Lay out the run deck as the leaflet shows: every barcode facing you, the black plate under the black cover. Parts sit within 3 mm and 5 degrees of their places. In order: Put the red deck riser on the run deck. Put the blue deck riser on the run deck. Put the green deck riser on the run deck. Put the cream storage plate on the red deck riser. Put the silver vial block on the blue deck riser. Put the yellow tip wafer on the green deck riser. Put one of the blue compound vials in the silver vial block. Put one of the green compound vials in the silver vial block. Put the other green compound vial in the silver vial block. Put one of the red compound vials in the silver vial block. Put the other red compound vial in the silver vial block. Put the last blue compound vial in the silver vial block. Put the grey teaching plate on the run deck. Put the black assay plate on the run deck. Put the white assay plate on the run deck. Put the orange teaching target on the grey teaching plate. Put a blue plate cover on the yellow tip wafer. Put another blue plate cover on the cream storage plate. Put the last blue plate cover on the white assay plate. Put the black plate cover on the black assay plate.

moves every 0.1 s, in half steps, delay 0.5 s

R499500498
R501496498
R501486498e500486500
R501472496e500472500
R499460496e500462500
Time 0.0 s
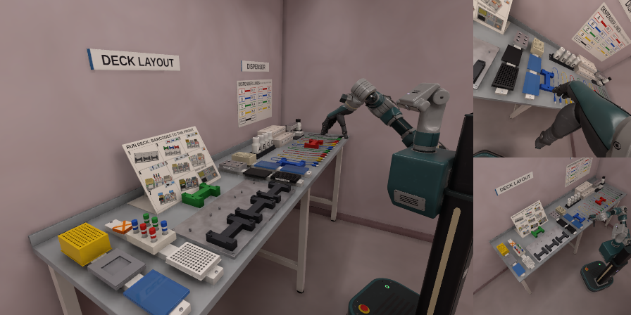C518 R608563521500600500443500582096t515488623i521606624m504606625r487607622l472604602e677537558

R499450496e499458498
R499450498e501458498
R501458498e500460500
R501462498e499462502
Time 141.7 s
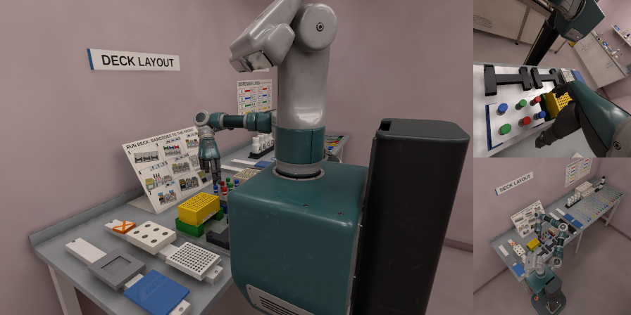C518 R476586463501600499522499402096t515488623i523604625m506604626r490540566l479539560e540538457

R446502425500520500500e482490497
R437504412500524500500e476492498
R433504403499526502500e476496498
R431504396499528502500e470492496
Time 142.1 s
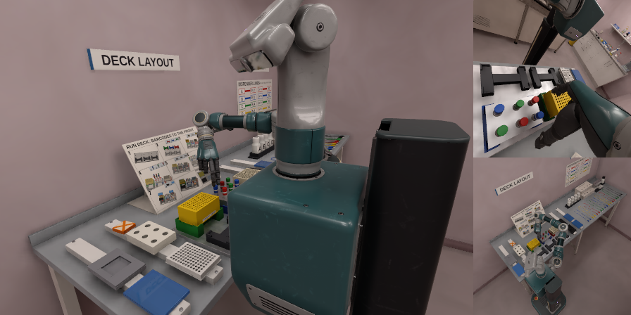C518 R474586461501600500520499402096t515488623i523603625m507607626r490540566l479539560e540538457

R430504394499528502500e462492494
R428504393499528502500e455490492
R427504395499528502500e449488488
R427506395499528502500e444486485
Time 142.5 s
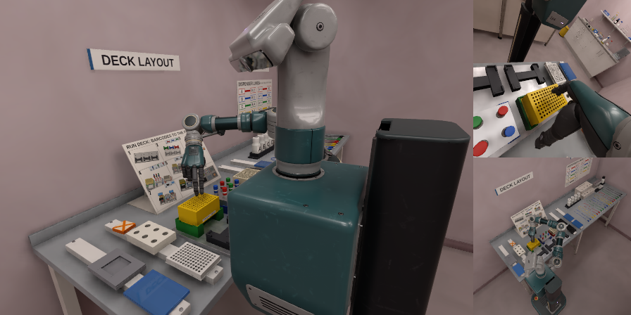C518 R460588442501600500502500400096t515488623i523603625m507607626r490540566l479539560e535536457

R428508398501528502500e439488481
R428510399501526502500e434486476
R429514402499526502500e432482469
R434518407499526502500e433482465
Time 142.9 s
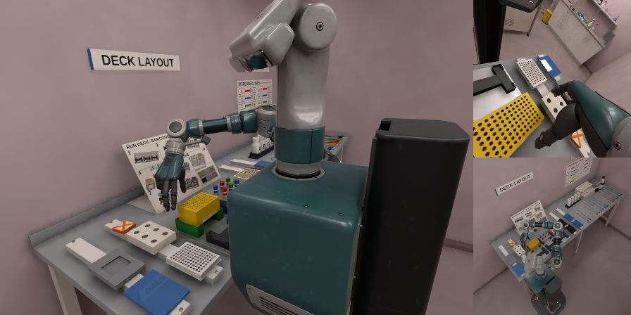C518 R445589419501600500481500402096t515488623i523603625m507607626r490540566l479539560e525533454

R441522411499524502500e435484464
R449530422499520504500e439492465
R458538435501516502500
R472536457501512502500
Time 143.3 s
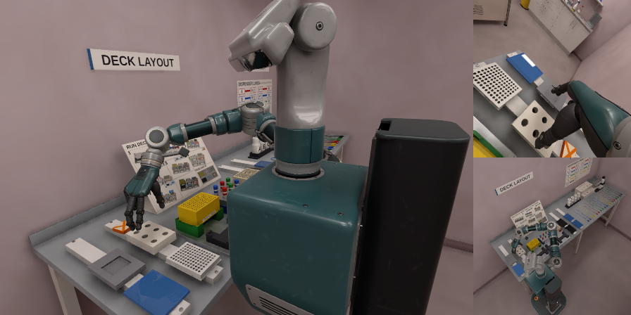C518 R431591400501600500464501407096t515488623i523603625m507607626r490540566l479539560e514530450

R487530480
R498516493499502502500
hold
hold
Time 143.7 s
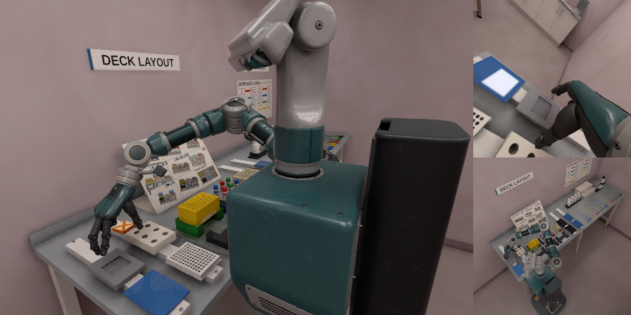C518 R418598381501600500448500414096t515488623i523603625m507607626r490540566l479539560e497526440

hold
R501522496
R501544496
R502550499e488524499
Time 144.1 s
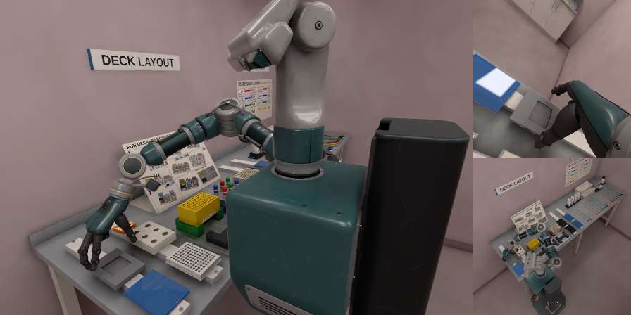C518 R416602379500600500446500416096t515488623i523603625m507607626r490540566l479539560e494527439

R502542501t500507501i500498500m500497499e492520500
R501524498t500513501i500493500m500491499e496514501
R501510498t500514501i501491500m500488500
Rt500506500i501503499m500488500
Rt500501500i500507499m500494500
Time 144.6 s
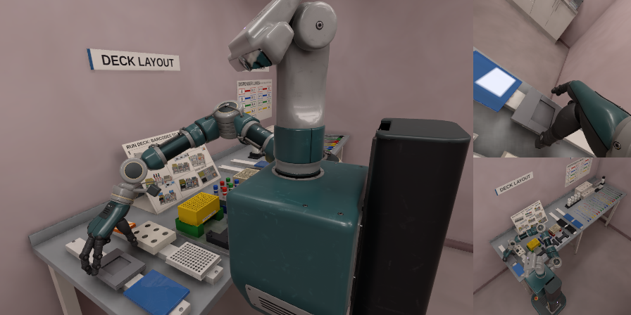C518 R416607379500600500446500416096t515488623i523603625m507607626r490540566l479539560e493530439

Rt500510501i500496500m500497500l500500499
Rt500519500i499488501m500493500r500500497l501500497
Rt501526500i499486501m500489500
Rr500500497l501501497
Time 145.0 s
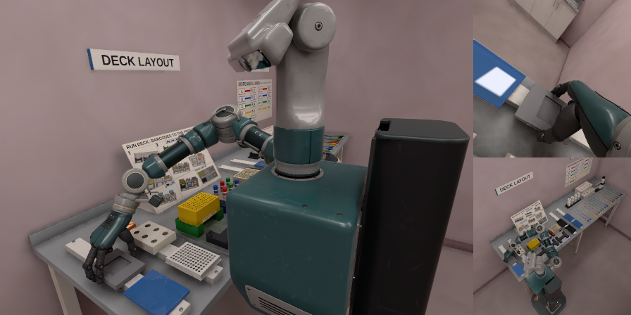C518 R416613379500600500446500416083t515499624i523597626m507598625r490540566l479539560e492533439

Rt501525499i500488501m499487500r500500497l501500497
R501498496i500489501l500500498
R501484496r500500497l500500498
R501466496
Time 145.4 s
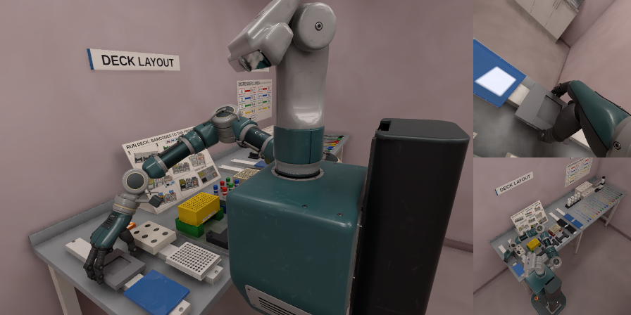C518 R417613379500600500446500416080t515501624i524596625m507597625r490540564l479539558e492533439

R501442498r500501497l500501498
R502424499e515464498
R501418498e514462495
R499424496t500524499i499488501r499501499l500501499e512468495
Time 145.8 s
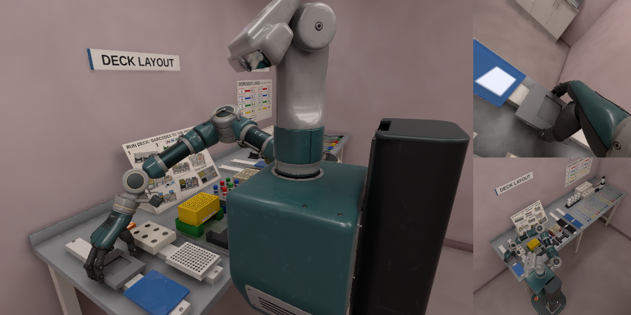C518 R417613379500600500446500416080t515501624i524596625m506596625r490540561l479539555e492532439

R499442496
R499462496
R501482496m500487499r500501499l500501499
hold
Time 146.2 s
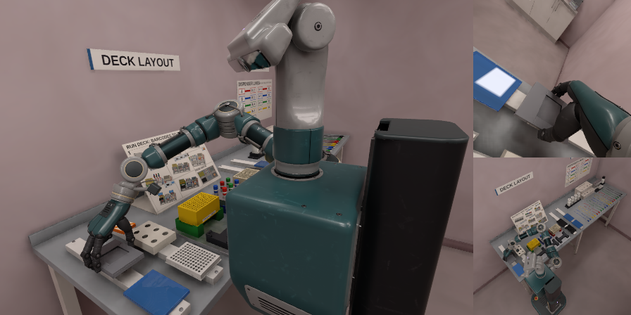C518 R417600379500600500446500416080t516502624i524596625m506596625r490541558l479540553e495525439

R501496498
hold
B500499500
B496495500
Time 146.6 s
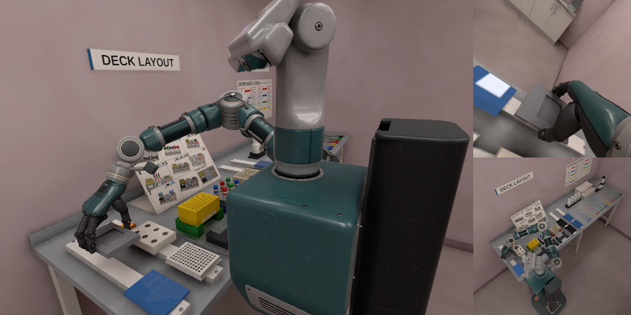C518 R416590379500600500446500416080t515501624i523596625m506596625r490542557l478541552e497522438

B488487500
R505496497 B478479500
B470470499
B464464499
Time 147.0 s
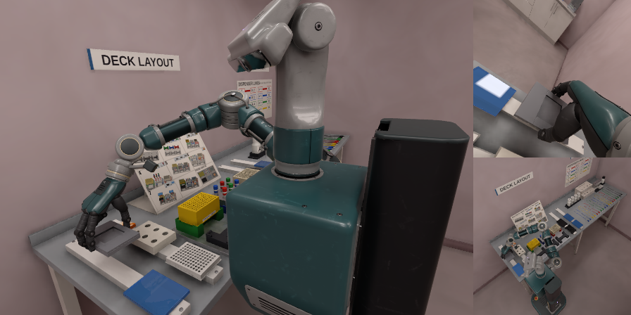C518 R416589379500600500446500416080t515501624i523596625m506596625r490542556l478542551e497522438

B460459500
B456456500
B455454500
B455454499
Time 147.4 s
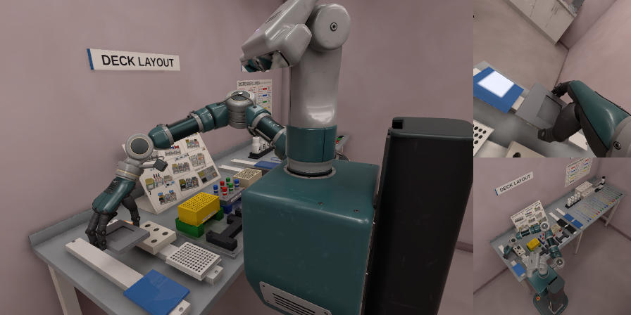C518 R425589380500600500446500416080t515501624i523596625m506596625r490542556l478542551e504521440

B457456499
B461460500
B466466500
B472473500
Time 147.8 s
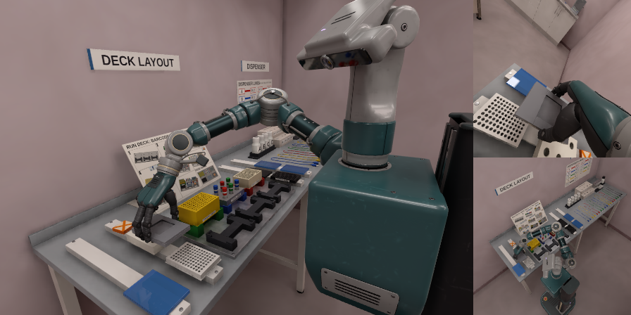C518 R454589387500600500446500416080t515501624i523596625m506596625r490542556l478542551e535521447

B480480500
B489489500
hold
hold
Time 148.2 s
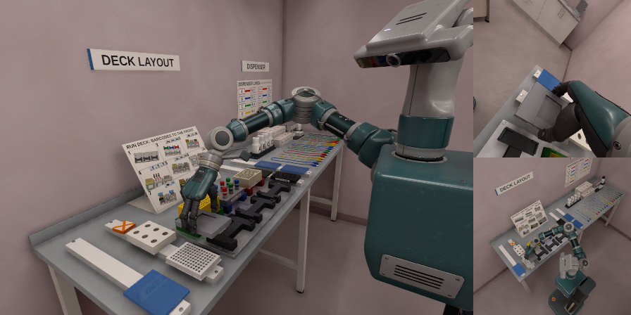C518 R476589393500600500446500416080t515501624i523596625m506596625r490542556l478542551e554522451

hold
hold
hold
hold
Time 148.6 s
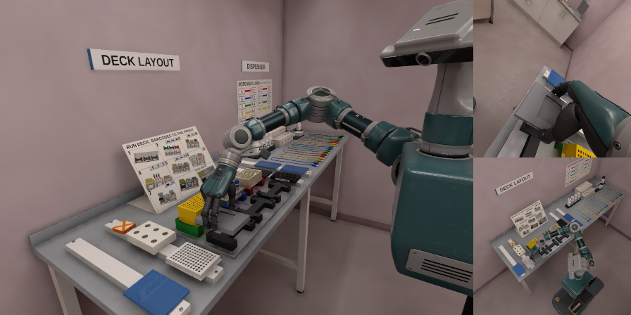C518 R487589395500600500446500416080t515501624i523596625m506596625r490542556l478542551e566522454

hold
hold
R509500513500508500500
R520502532500516500500
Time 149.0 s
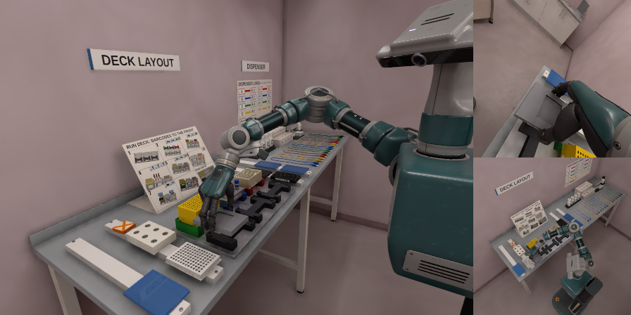C518 R486589395500600500446500416080t515501624i523596625m506596625r490542556l478542551e566522454

R533504555502528501500
R543506572502536501500e568472523
R551508587499544502500e584472525
R559510597500550500500e596496535
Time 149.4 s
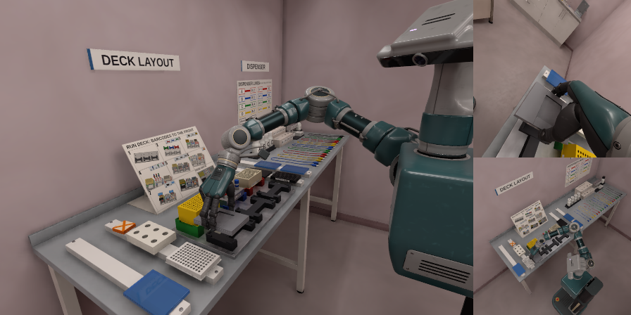C518 R486589395500600500445500416080t515501624i523596625m506596625r490542556l478542551e567522454

R559512601502552501500e600524542
R558510605502552501500e603542541
R559510603502552499500e603562539
R561508602502554499500e602568530
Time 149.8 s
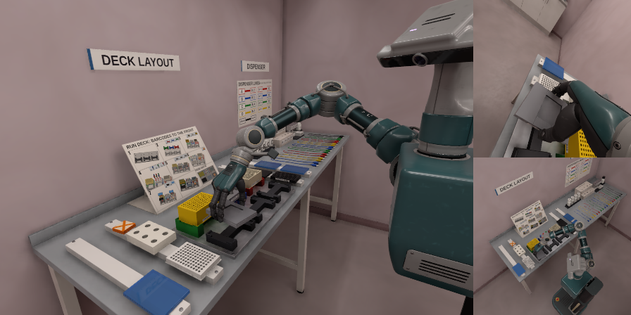C518 R495592412499600500424500435080t515501624i523596625m506596625r490542556l478542551e583516460

R563508604502554499500e599564519
R563508604502552499500e593548507
R559510601502550499500e581540499
R559512595502550499500e569546496
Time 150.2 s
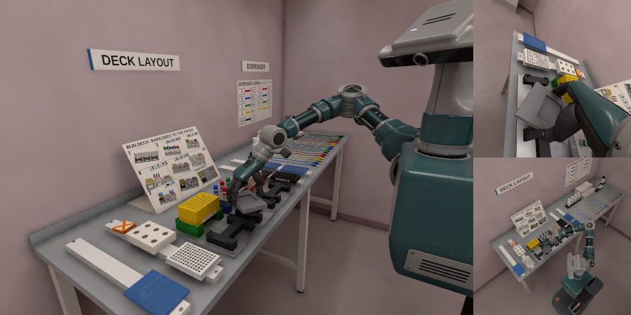C518 R508594435499600501405500469080t515501624i523596625m506596625r490542556l478542551e606525469

R556512592502550499500t499525499e562540494
R552514591502546499500e546526492
R546514583502540499500
R539516571502536499500
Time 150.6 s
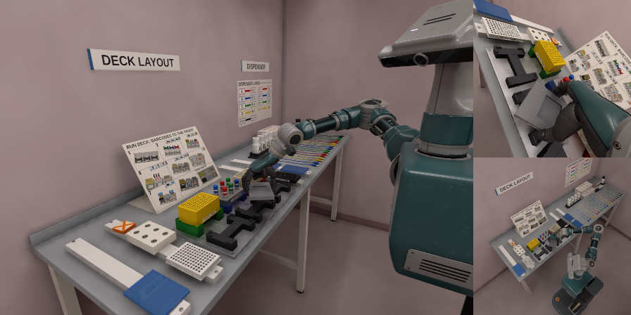C518 R519597456500600502400500503080t515501624i523596625m506596625r490542556l478542551e621534472

R529516547502526499500
R517512528501516498500
R508504510
Rt502524499
